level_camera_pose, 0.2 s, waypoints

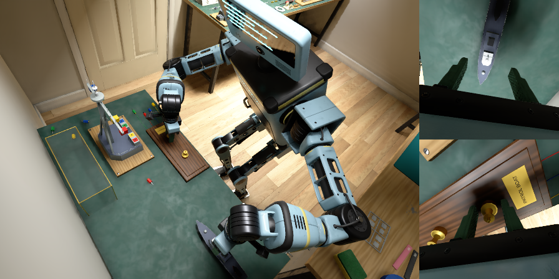R -41 852 630, 0 100 0, -38 0 92, 42. L 176 748 163, 0 100 0, -75 0 -66, 74. Base. Camera 889, 13 80 59, 99 -17 0
R490713408500600500462500592042 L544687291500600500425500434074 B500500500

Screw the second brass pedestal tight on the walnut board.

R490713408501600500427501568042
